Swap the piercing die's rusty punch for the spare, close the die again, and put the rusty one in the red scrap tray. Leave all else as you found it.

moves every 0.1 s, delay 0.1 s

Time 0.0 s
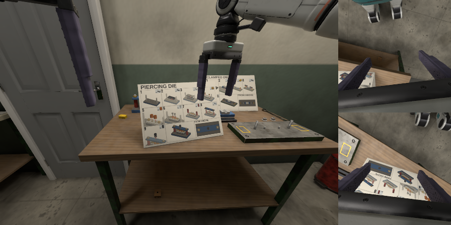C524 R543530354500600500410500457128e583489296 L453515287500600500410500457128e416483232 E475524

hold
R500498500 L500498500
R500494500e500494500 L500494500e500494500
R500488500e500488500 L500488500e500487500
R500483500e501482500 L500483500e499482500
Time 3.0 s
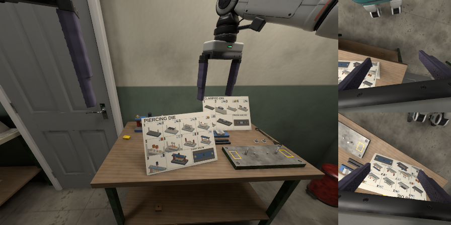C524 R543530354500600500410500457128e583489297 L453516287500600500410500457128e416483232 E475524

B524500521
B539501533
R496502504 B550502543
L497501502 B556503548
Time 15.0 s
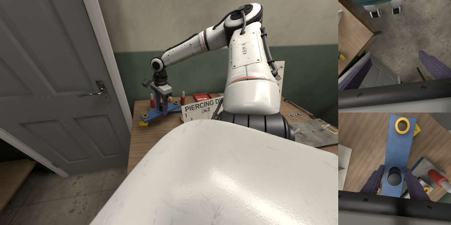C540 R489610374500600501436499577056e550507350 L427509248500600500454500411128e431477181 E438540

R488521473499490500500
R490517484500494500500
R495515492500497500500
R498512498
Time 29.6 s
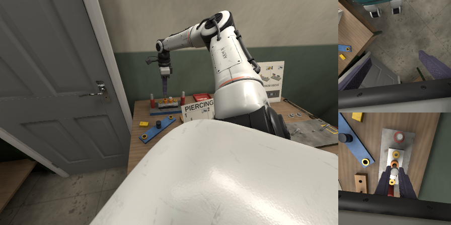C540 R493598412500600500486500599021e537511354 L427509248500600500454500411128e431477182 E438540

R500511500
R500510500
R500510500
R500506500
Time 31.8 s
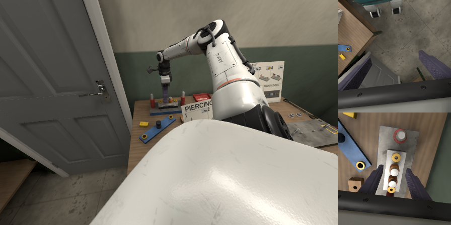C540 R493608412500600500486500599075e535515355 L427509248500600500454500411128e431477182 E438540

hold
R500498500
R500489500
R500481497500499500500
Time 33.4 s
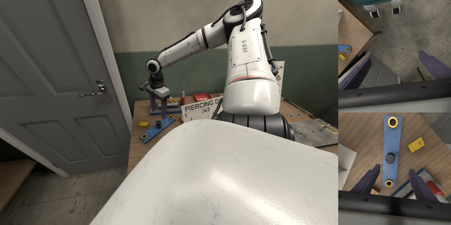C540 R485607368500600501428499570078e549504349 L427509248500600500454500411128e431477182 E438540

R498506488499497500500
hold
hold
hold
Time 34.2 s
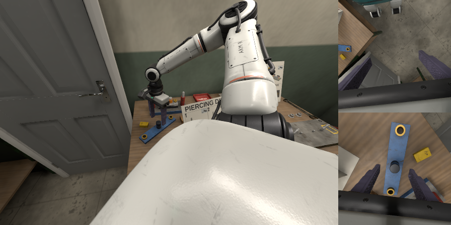C540 R485614364500600500426500568078e546506350 L427509248500600500454500411128e431477182 E438540

R500529500
R500528500
R500524499
R500518500
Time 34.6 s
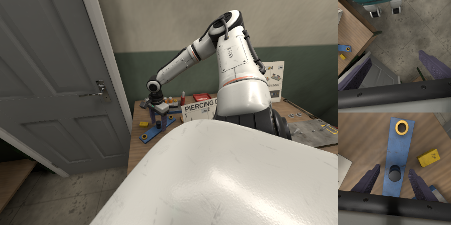C540 R485626364500600500426500568078e542511353 L427509248500600500454500411128e431477182 E438540

R500510500
hold
hold
hold
R500500500500500500460
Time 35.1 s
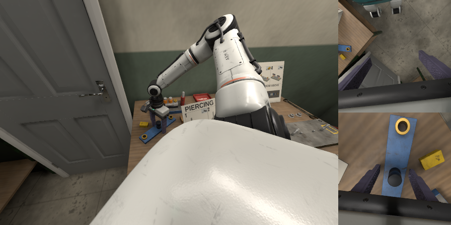C540 R485629364500600500426500568078e541512354 L427509248500600500454500411128e431477182 E438540

R500500500500500500460
R500500500500500500460
hold
R500500500500500500460
R501500500500500500490
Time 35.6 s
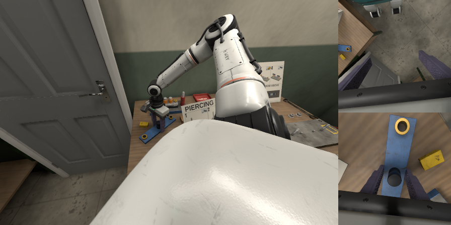C540 R484629364500600500426500568056e541512354 L427509248500600500454500411128e431477182 E438540

R501499500500500500490
R501493500500500500490
R500485500
R498478500
R497475500
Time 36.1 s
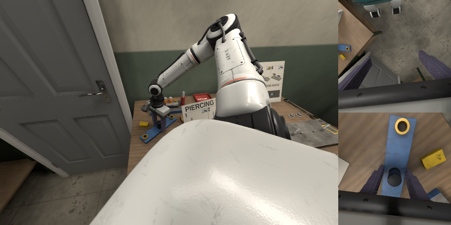C540 R485626363500600499427501568056e543511352 L427509248500600500454500411128e431477181 E438541

R498477499
hold
hold
hold
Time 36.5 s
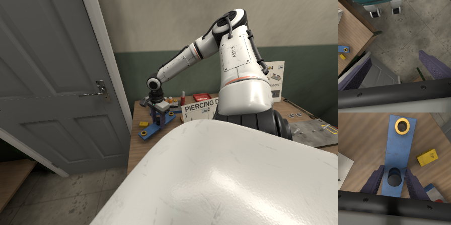C540 R485621363500600499426500568056e545509352 L427509248500600500454500411128e431477181 E438540

R500484505501502500500
R502474510501505500500
R503466521501508500500
R505463529500512500500e507493495
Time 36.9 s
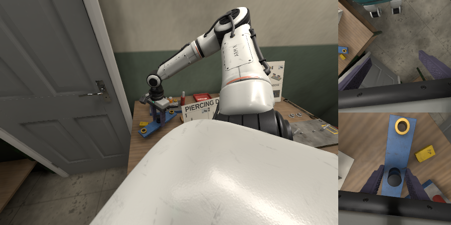C540 R486616367500600500430500571056e548508350 L427509248500600500454500411128e431477181 E438540

R504459537500516500500e503491495
R504458538501518500500e499491496
R504458537502518500500e496490496
R506460537502518500500e493492498
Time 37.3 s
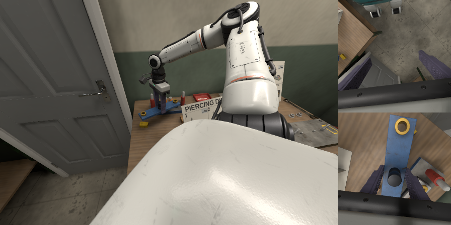C540 R487600382500600499450501586056e549505349 L427509248500600500454500411128e431477181 E438540

R510465540501518500500e490496501
R513472544501518500500e487500503
R517483545501516500500e486506506
R518492541502512500500e486509508
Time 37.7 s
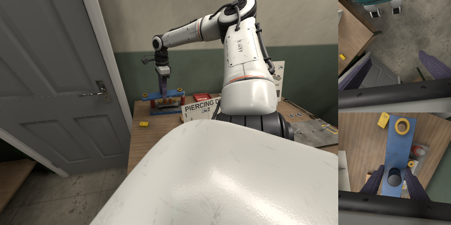C540 R492589401500600499475501597056e544505350 L427509248500600500454500411128e431477181 E438540

R515503528502508499500e490509506
R508508515e493508505
R503504505501501500500e496504503
Re499499500
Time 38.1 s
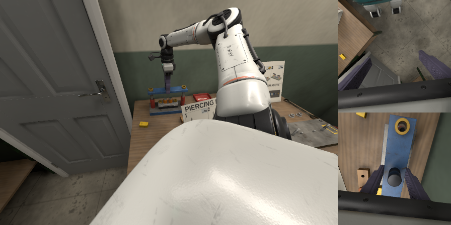C540 R497593412500600499485501599056e541510352 L427509248500600500454500411128e431477181 E438540

hold
hold
hold
hold
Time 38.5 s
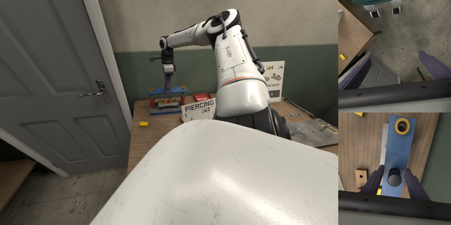C540 R497593412500600500485500599056e541509352 L427509248500600500454500411128e431477181 E438540

R500492498
R500492497
hold
R500493498
hold
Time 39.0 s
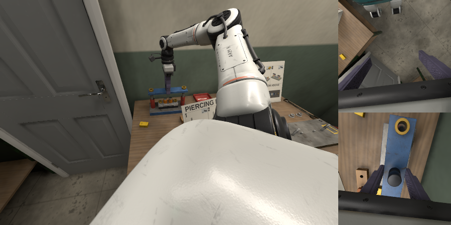C540 R497593411500600500485500599056e541509352 L427509248500600500454500411128e431477181 E438540

hold
R500498499
R500503499
R500505499
R500505499
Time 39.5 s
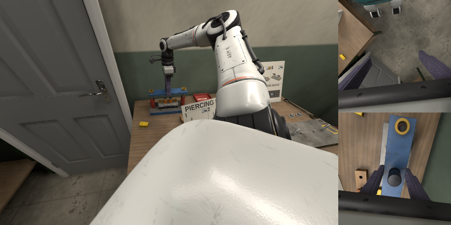C540 R497596411500600500485500599056e541510352 L427509248500600500454500411128e431477181 E438540

R500506498
R500508499
R500508499500500500500
R500507498
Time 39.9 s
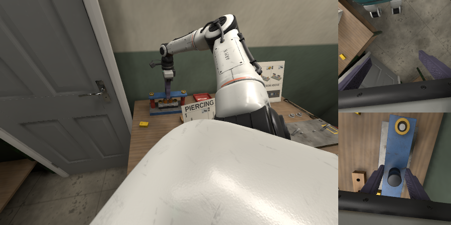C540 R497602412500600500485500599056e540513353 L427509248500600500454500411128e431477181 E438540

R500501499
R500496499
hold
hold
R500500499500500500518
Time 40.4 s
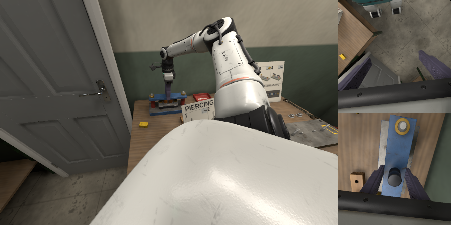C540 R497604412500600500485500599056e540513354 L427509248500600500454500411128e431477181 E438540

hold
hold
hold
hold
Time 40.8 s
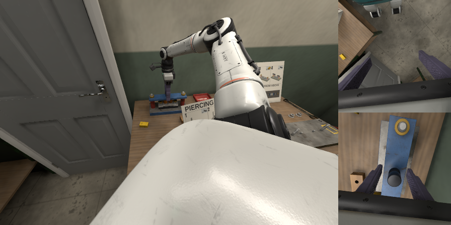C540 R497604412500600500485500599074e540514354 L427509248500600500454500411128e431477182 E438540

hold
R501499499
R501491499
R501481500
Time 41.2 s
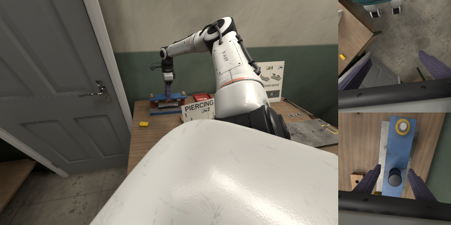C540 R497602412500600500485500599074e540513354 L427509248500600500454500411128e431477182 E438540

R502469500
R506461499
R517461495500499500500e516484492
R528466491e527484488
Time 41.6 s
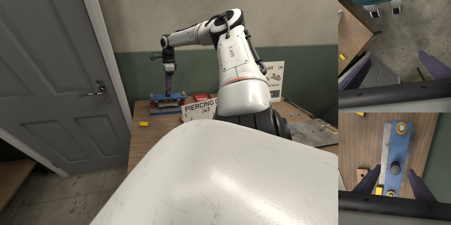C540 R501587411499600500485500599074e545507351 L427509248500600500454500411128e431477182 E438540

R536481483500498499500e535485484
R541497476499498499500e540488481
R541511472499498499500e541492479
R539519469e539496478
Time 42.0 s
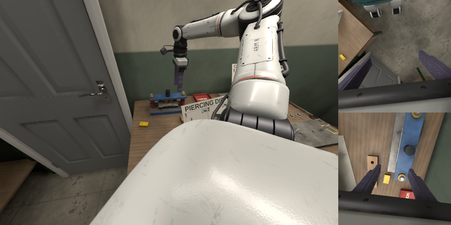C540 R517584402499600501482499598074e562502343 L427509248500600500454500411128e430477182 E438540

R537524468499498499500
R535526470
R532527474499499500500
R529527477499499500500
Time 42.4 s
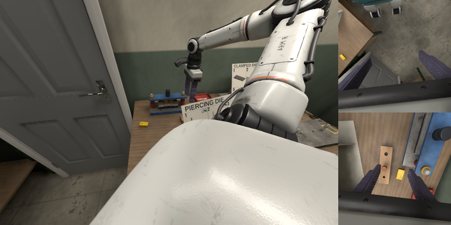C540 R532595389499600501480499598074e575500333 L427509248500600500454500411128e431477182 E438540

R522524484
R514519490
R507511495
R502504499
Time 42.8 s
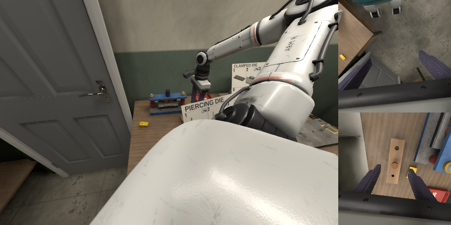C540 R539603384499600500479500598074e578499331 L427509248500600500454500411128e431477182 E438540

hold
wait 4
R500501501
hold
hold
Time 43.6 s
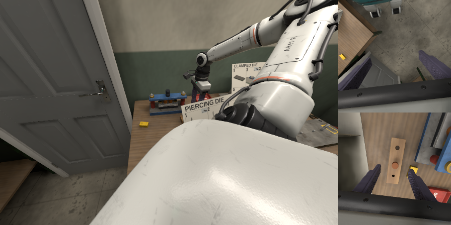C540 R539604385500600500479500598074e578500331 L427509248500600500454500411128e431477182 E438540

hold
R500507500500499500468
R499515500
R499520500
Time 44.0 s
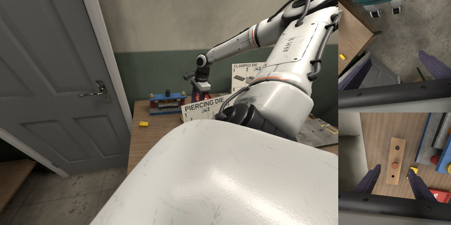C540 R539607385500600500479500598071e577501333 L427509248500600500454500411128e431477182 E438540

R500522500
R500521500
R500517500
R500509500
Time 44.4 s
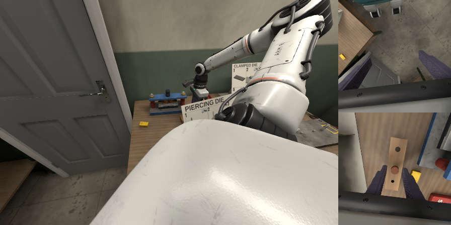C540 R539616385500600500479500598042e576505336 L427509248500600500454500411128e431477182 E438540

hold
R500500500
hold
R500500500500500500460
R500500500500500500460
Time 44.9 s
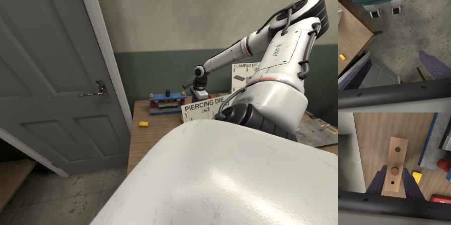C540 R539616385500600500479500598042e576505336 L427509248500600500454500411128e431477182 E438540

R500500500500500500460
R500500500500500500473
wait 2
R500498500
R500490500
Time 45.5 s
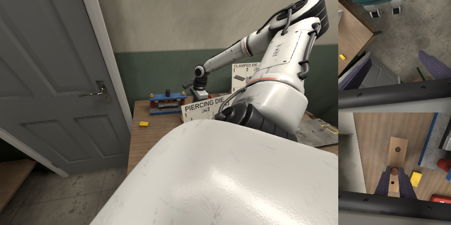C540 R539616385500600500479500598021e576505336 L427509248500600500454500411128e431477182 E438540

R500481500
R500477500
R500479500
R500487500
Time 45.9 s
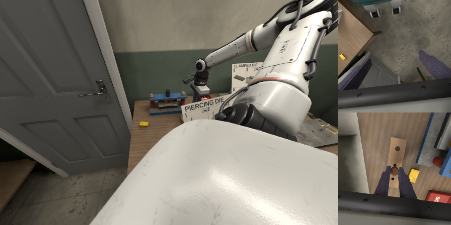C540 R539608385500600500479500598021e577501333 L427509248500600500454500411128e431477182 E438540

hold
hold
hold
R505495509501498497500
R510491519502494495500
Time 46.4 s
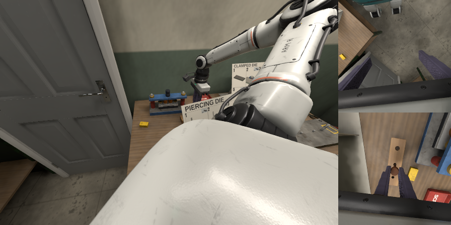C540 R539606385500600500478500598021e577501333 L427509248500600500454500411128e431477182 E438540

R517493531503489491500
R523497542504484486500
R525501548507480483500
R525503549510478482500
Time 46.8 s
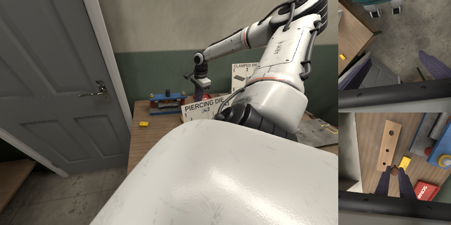C540 R547604400516599506460501592021e572506339 L427509248500600500454500411128e431477182 E438540

R524503548512477483500e487506512
R522503548513477484500e489504509
R521504550514477485500e492505507
R521504551515477486500
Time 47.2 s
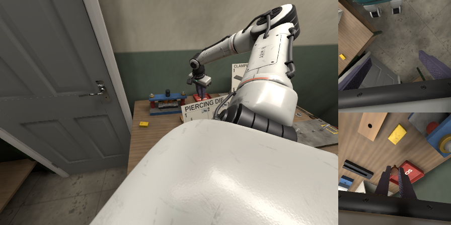C540 R558606421533589531432500573021e567509344 L427509248500600500454500411128e431477182 E438540

R521504550515478488500
R519504548514481491500
R515505538511486494500
R510506526508491496500
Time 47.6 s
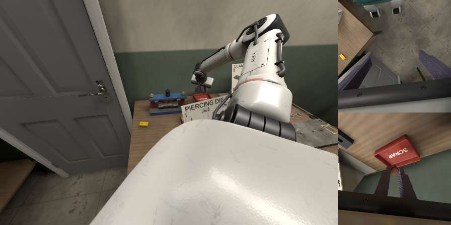C540 R566608442533575557413500550021e567515347 L427509248500600500454500411128e431477182 E438540

R505504514
hold
hold
hold
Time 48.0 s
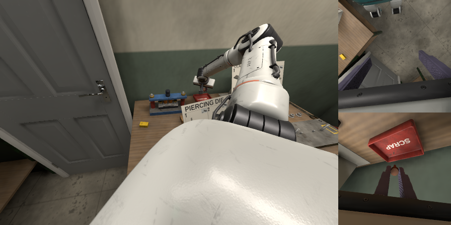C540 R568609447532571563411500545021e567517348 L427509248500600500454500411128e431477182 E438540

R500507499
R501516498
R501520498
R501520498
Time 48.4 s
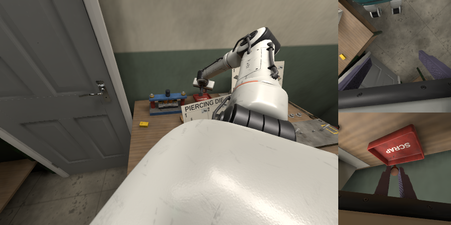C540 R568615447532571563411500545021e567520348 L427509248500600500454500411128e431477182 E438540

R500517498
R498514497
R497511495500499500500
R496511494
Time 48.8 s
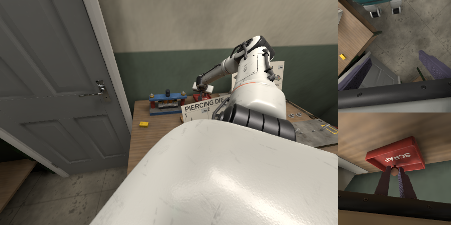C540 R568620446532570564411500545021e567524349 L427509248500600500454500411128e431477182 E438540

R497514494
R498514495
R499510497
hold
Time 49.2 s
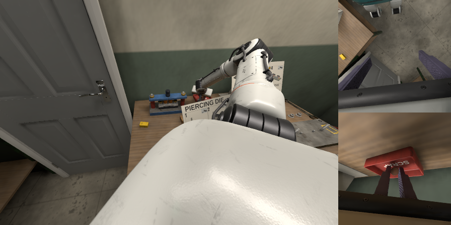C540 R567624444532570564410500545021e567526350 L427509248500600500454500411128e431477182 E438540

hold
hold
R500502499499500500524
hold
hold
